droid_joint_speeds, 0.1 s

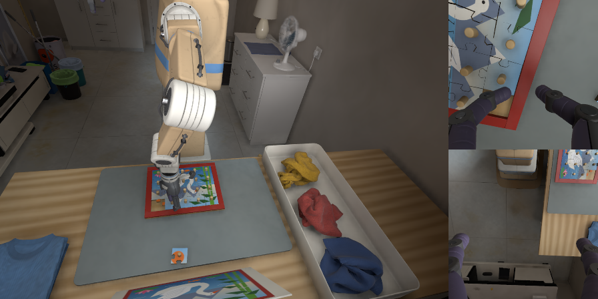R joints 164 -19 -132 72 7 83 147, 279 54 616, 0 0 -100, 0 100 0, 126, tips 0 -74 146, 0 74 147. L joints -4 85 -68 114 -21 -29 27, 83 475 75, -1 3 -100, -32 95 3, 29, tips 0 23 146, 0 -22 146. Torso joints 669. Base. Camera 59 970 805, -21 -71 -68, -98 19 10

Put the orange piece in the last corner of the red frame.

[0.00, 0.00, 0.00, 0.00, 0.00, 0.00, 0.00, 0.00, 0.000, 0.000, 0.000, 0.000, 0.000, 0.000, -0.07, 0.10, -0.06, -0.08, 0.22, 0.13, -0.79, 0.77, 0.000, 0.000, 0.000, 0.000, 0.000, 0.000, 0.000, 0.000, 0.000, 0.00]
